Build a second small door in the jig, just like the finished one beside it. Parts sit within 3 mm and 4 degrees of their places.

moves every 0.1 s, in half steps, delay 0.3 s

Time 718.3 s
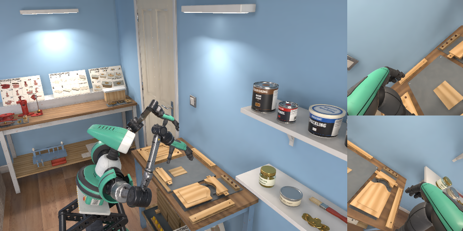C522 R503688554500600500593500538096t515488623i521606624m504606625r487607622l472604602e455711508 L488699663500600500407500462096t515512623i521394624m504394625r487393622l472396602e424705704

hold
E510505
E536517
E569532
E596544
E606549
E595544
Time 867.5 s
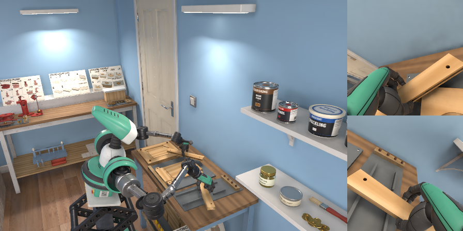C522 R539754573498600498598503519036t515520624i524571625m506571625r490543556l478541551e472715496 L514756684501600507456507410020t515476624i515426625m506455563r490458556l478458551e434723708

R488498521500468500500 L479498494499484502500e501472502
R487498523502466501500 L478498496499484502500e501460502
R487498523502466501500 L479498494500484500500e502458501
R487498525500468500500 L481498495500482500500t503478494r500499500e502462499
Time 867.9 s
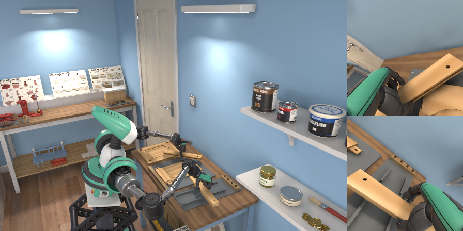C522 R538754578498600497591503542036t515520624i524571625m506571625r490543556l478541551e472715496 L510756682501600507468507406020t515476624i515426625m506455563r490458556l478458551e435722708

R486498527501468498500 L482498497500482500500e503466497
R486498527502468499500 L482500497499484502500e503468497
R487500525500468500500e510496509 L483500495499484502500e504470495
R487500525500466500500 L483498495500484500500e504472495
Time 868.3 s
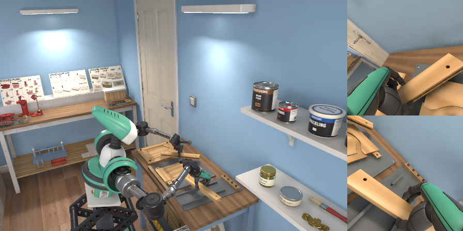C522 R535754583499600497577503563036t515520624i524571625m506571625r490543556l478541551e473715497 L505757681500600507480507402020t515476624i515426625m506455563r490458556l478458551e435714708

R486498527500466500500 L485498496500482500500e502472494
R484500527500468500500 L485500496499482502500e502476492
R487498525500468500500 L485498496500484500500e502476492
R485500525502468501500 L482500497500484500500e502478494
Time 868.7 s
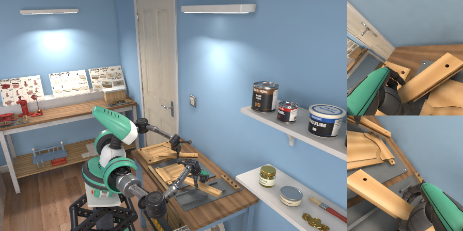C522 R533754589500600497559502580036t515520624i524571625m506571625r490543556l478541551e475715499 L502757681499600507492507401020t516476624i515426625m506455563r490457556l478458551e435707707

R485500525502468501500 L482500497500484500500e502482494
R486498527500466500500 L484498498500482500500e502482492
R486498527500466500500 L483498495500482500500e502482492
R484502527500468500500 L483500495499484502500e504484493
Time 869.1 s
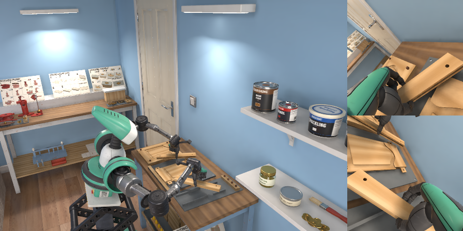C522 R530755594501600497538502592036t515520624i524571625m506571625r490543556l478541551e478716502 L498757680498600507505507400020t516476624i515426625m506455563r490457556l478458551e436702706

R484502527500468500500 L485500496499484502500e502486494
R486502529500468500500 L487500496500484500500e502488494
R484500529500470500500 L487498496500484500500
R482506526499472502500 L485504496499486502500e504492495
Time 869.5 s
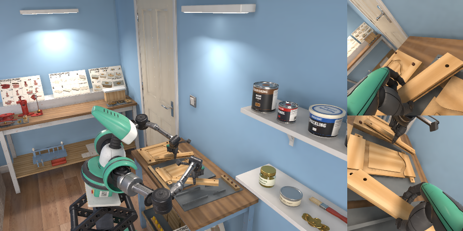C522 R527755600501600498517502599035t515520624i524571625m506571625r490543556l478541551e482716507 L495757679498600506517507402020t516476624i515426625m506455563r490457556l478458551e436698704

R487502525500474500500 L487502496500486500500
R487502525500476500500 L488502497500488500500e501488496
R487500523500476500500e511502526 L488504497500488500500
R486504519500478500500 L490506497500488500500
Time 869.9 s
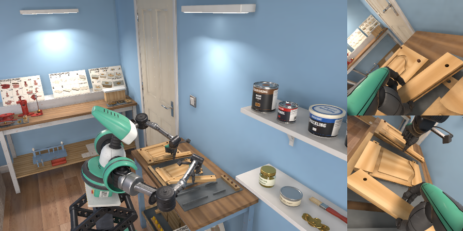C522 R524756606501600497494503600035t515520624i524571625m506571625r490543556l478541551e486718513 L492758679496600506528507404020t516476624i515426625m506455563r490457556l478458551e436696703

R488496520501480498500 L493500496500490500500
R485514515499482502500 L489516495499492502500e505502497
R494508515500484500500e510504517 L494510498500492500500t501479494
R496512513500486500500i498487497m500489497 L496508499500492500500
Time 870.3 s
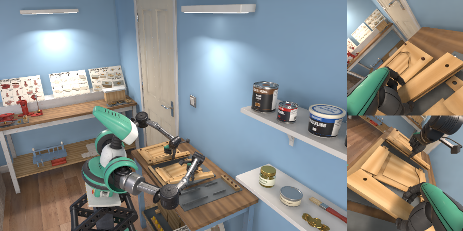C522 R522756612502600498474502596035t515520624i524571625m506571625r490543556l478541551e489718518 L490759678497600506538507408020t516476624i515426625m506455563r490457556l478458551e436693702

R494502513501486498500 L497496497501492498500e500486492
R488518507500488500500 L491508495500494500500
R494510507500490500500 L497504497500496500500e502488492
R498514506500492500500 L496508499499496502500
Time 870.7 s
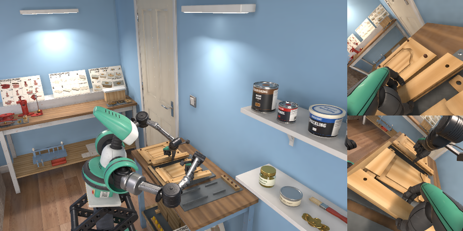C522 R521758615502600499462502592035t515520624i524571625m506571625r490543556l478541551e492720522 L489761678496600505543507410020t515476624i515426625m506455563r490457556l478458551e437692701

R500508506500494500500 L498502499500496500500e500486494
R497502503500496500500
L496498499
hold
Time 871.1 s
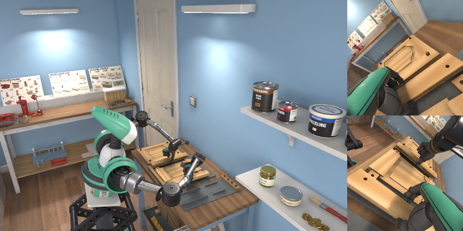C522 R518762617502600498455503589035t515520624i523571625m506571625r490543556l478541551e493722525 L487763677495600505547507412020t515476624i515426625m506455563r490457556l478458551e438691699

hold
hold
hold
hold
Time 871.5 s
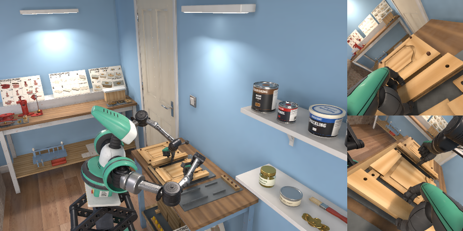C522 R518763617502600498453503588035t515520624i523571625m506571625r490543556l478541551e493721526 L487763677496600505548507412020t515476624i515426625m506455563r490457556l478458551e438690699

hold
Le501492496
R500502500 L500500500
R498504501502498499500 L500502500498500499500e500488494
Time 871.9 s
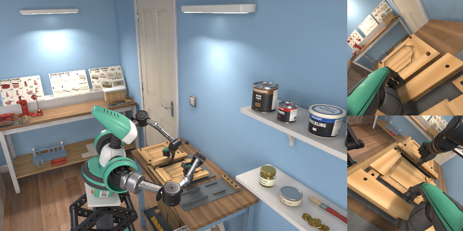C522 R518763617502600498453503588035t515520624i523571625m506571625r490543556l478541551e493721526 L487763677495600505548507412020t515476624i515426625m506455563r490457556l478458551e438690699

R498508501e502512499 L498508499
R498508501 L498506499e500488492
R498512501 L498510499
R501502502502500501500 L502498501498502499500
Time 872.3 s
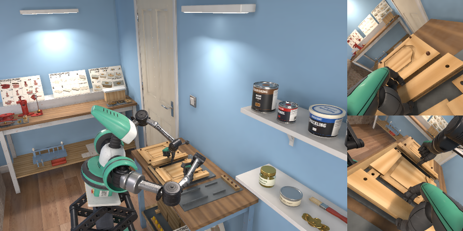C522 R518763617502600499452502588035t515520624i523571625m506571625r490543556l478541551e492721526 L487764677495600505548506412020t515476624i515426625m506455563r490457556l478458551e438688698

R498506501502498501500 L498504499
R498506501 L498504499
R498502501
hold
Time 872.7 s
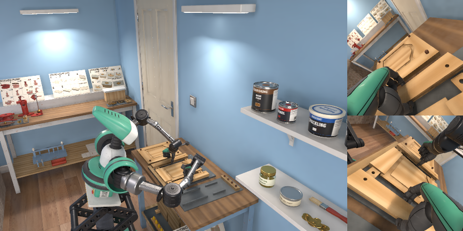C522 R518765618502600500452501588035t515520624i523571625m506571625r490543556l478541551e493723525 L487766677495600504547506412020t515476624i515426625m506455563r490457556l478458551e438687697

hold
hold
hold
hold
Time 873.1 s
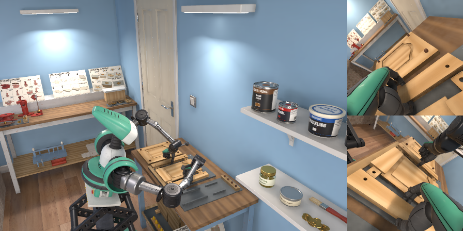C522 R518766618502600500451501587035t515520624i523571625m506571625r490543556l478541551e493724526 L487766677495600503547505412020t515476624i515426625m506455563r490457556l478458551e438687697

R499500498 L500500500
hold
R498500499 L498500499
L498500499
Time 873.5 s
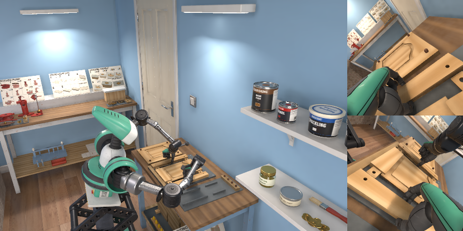C522 R518766618502600500451501587035t515520624i523571625m506571625r490543556l478541551e493724526 L487766677495600503547505412020t515476624i515426625m506455563r490457556l478458551e438687697

hold
hold
hold
R500500500t500512498i499494499m500494498 Lt500489497i501511498
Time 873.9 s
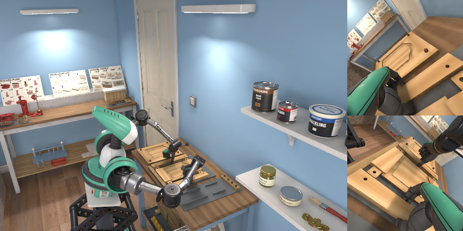C522 R518767618502600500451501587035t515520624i523571625m506571625r490543556l478541551e492724525 L487767677495600503547505412020t515476624i515426625m506455563r490457556l478458551e438688697

Rt499500500i500499500m500499500 Lt499500500i500501500
Rt500499500i500501500m500501500 Lt500501500i500499500
Rt500499500i500502500m500502500 L500500500t500501500i500498500
Rt500499500i500502500m500503500 Lt500501500i500498500
Rt500498500i500503500m500503500 Lt500502500i500498500
Rt500494500i500507500m500507500r500500503l500499503 Lt500508500i500495500m500501504r500502503l500501503
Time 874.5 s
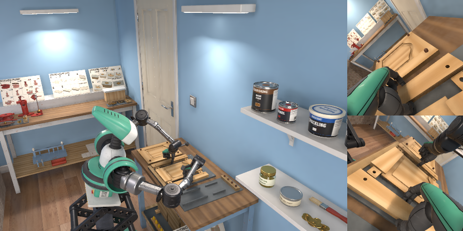C522 R518767618502600500451501587039t515518624i524572625m506572626r490543556l478541551e492724525 L487767677495600503547505412023t515478624i515424625m506455563r490457556l478458551e438688697

Rt500495500r500499504 Lt500510500i500496500m500502507r500503504
Rt500497500r500498507l501498506 Lt500510500i500499500m500502508r500502506l501502506
Rl501499504 Lt501507500m500500506
Rr500500503l500500502 Lm500499504l500500503
Rr500500502l500500502 Lm500499503r500500502l500500502
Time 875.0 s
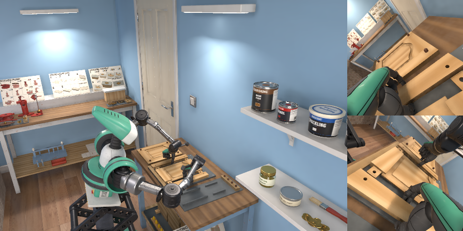C522 R518767618502600500451501587050t515513624i523579625m506579626r490542558l478541553e492724525 L487767677495600503547505412031t515484624i515419625m506457566r490459559l478459553e438688697

Rt500501500r500500502 Lr500500502l500500502
Rl501499503 Lr500500502
Rr500500502 Lt500501500r500500502
hold
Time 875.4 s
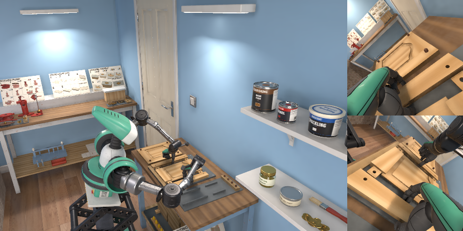C522 R518767618502600500451501587052t515513624i523580625m506580626r490541564l478539557e493724525 L487767677495600503547505412035t515488624i515420625m506456574r490460563l478460558e438688697

Lt500500501
hold
Lt500500501
L498502499t500499500
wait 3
R498492499 L500494500
R498484499 L500486500t499499500
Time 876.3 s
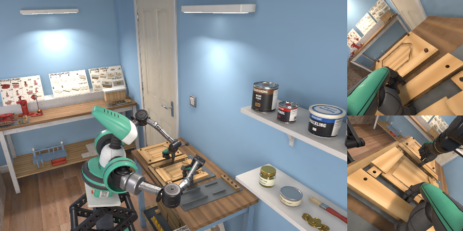C522 R518767618502600500451501587052t515513624i523580625m506580626r490541566l479539560e492724525 L487767677496600503547505412034t516488625i515420625m506456574r490460566l479460559e438688697

R500476500 L500478500
R500474500 L498474499t500499500
R498472499 L498472499
R498474499 L500474500
R500478500 L500478500e495482495
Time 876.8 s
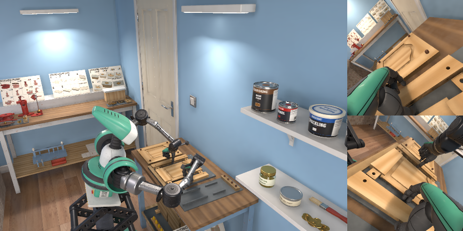C522 R518764618502600500451501587052t515513624i523580625m506580626r490541566l479539560e493723525 L487764677495600503547505412034t515487625i515420625m506456574r490460566l479460559e437687697

R500484500 L500484500
Le498486493
hold
hold
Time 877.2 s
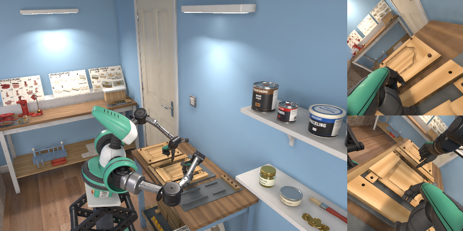C522 R518759618502600500451501587052t515513624i523580625m506580626r490541566l479539560e493721526 L487759677495600503547505412033t515486625i515420625m506456574r490460566l479460559e436684697

hold
hold
hold
L498498499
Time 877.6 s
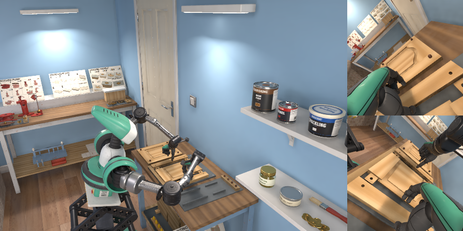C522 R518758618502600500451501587052t515513624i523580625m506580626r490541566l479539560e493720526 L487758677495600503547505412033t515486625i515420625m506456574r490460566l479460559e436682696

hold
hold
hold
Rt500499500i500502500
Rt500494501i499508501m499489495
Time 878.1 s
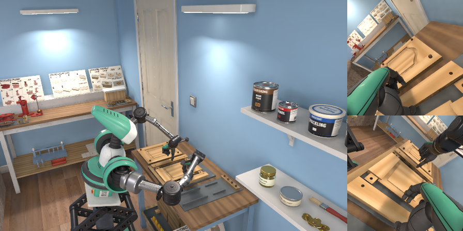C522 R518758618502600500451501587052t515513624i523580625m506580626r490541566l479539560e493720526 L487758677495600503547505412033t515486625i515420625m506456574r490460566l479460559e436682696

Rt500485501i495515501m499473480
Rt500479499i495521499m500467462
Rt500481497i494515498m501477458
Ri496510497m501490471
Rt500495499
Rt500498500m500499495
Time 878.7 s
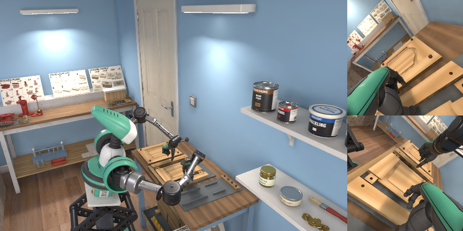C522 R518758618502600500451501587060t515499625i520596626m505553605r490541566l479539560e493720526 L487758677495600503547505412033t515486625i515420625m506456574r490460566l479460559e436682696

hold
Lt500504500i500496500
R500498500502502501500 L499498502500502500500t500509500i500491500
R501498498502506501500 L498498501501506498500t500514500i500486500
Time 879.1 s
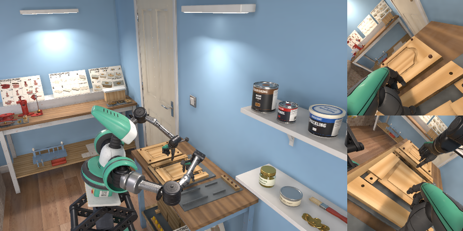C522 R518758618502600500451501587072t515488623i516605623m506543576r490541566l479539560e493720526 L487758677495600503547505412033t515486625i515420625m506456574r490460566l479460559e436682696

R501498496499510502500 L498498501499510498500t500517500i500483500
R501498496499512504500 L497498503499512498500t500517498i500487499
R503498497499516504500 L497498503499516496500t500512498i501489498
R503498497499520504500 L495498505499518496500
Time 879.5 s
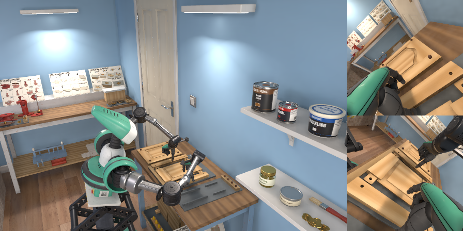C522 R518758618502600501453500588072t515488623i516606623m506543574r490541566l479539560e492720525 L487758677496600504545505411046t515495625i515411625m506456574r490460566l479460559e435682697

R504496495501522504500 L495496505499522496500
R504496493501524504500 L495496505500524494500
R504496493499526504500 L495496505500526494500
R504498493498528506500 L494496507500528494500
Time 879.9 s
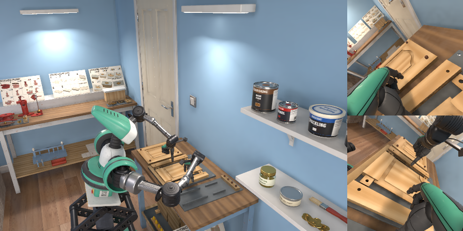C522 R518758617500600500462500593072t515488623i516606623m506543574r490541566l479539560e492720523 L486758678499600503537503407070t515511623i515396624m506456574r490460566l479460559e432681699

R504496493500528506500 L494496507500528494500e470490517
R504496493500528506500e493492481 L494496507500528494500
R504496493500528506500 L495496505498528493500
R505494495501528504500 L494494507498528493500
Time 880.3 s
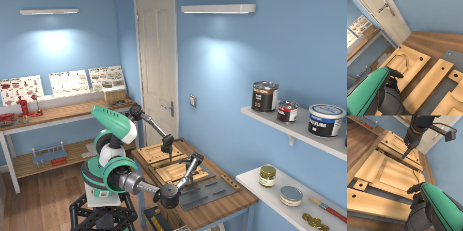C522 R519757616495600500483499598072t515488623i516606623m506543574r490541566l479539560e490720519 L485757679504600502516501401072t515512623i515394624m506456574r490460566l479460559e427679703

R504498495498528506500 L494498507499526496500
R504498493498528506500 L494496507500526494500
R504496493500528506500 L496496507500528494500e463514529
R504496493501526504500 L496498507498528493500e461526535
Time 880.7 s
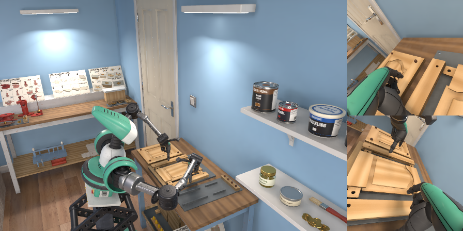C522 R520756614491600502504498600072t515488623i516606623m506543574r490541566l479539560e488719515 L484756680509600500495500400072t515512623i515394624m506456574r490460566l479460559e420678708

R504498495501526504500 L494500507498526493500
R504498495503528505500 L495500505498526493500
R504502495503528505500 L496500505497528495500
R504502493503528505500 L496500505495528495500e455532527
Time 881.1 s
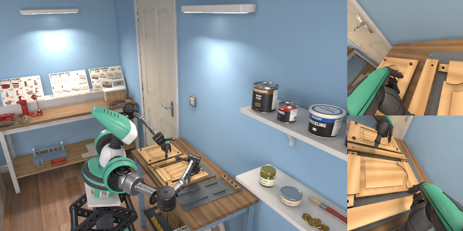C522 R521756613487599504524499597072t515488623i516606623m506543574r490541566l479539560e486718512 L483756682512599497475500403072t515512623i515394624m506456574r490460566l479460559e412681714

R502502494503528505500 L496502505495528495500e455542529
R502502494505528505500 L496502505495526495500
R502500494505526505500 L498500506497526495500
R502502494503526505500 L496502505497528495500
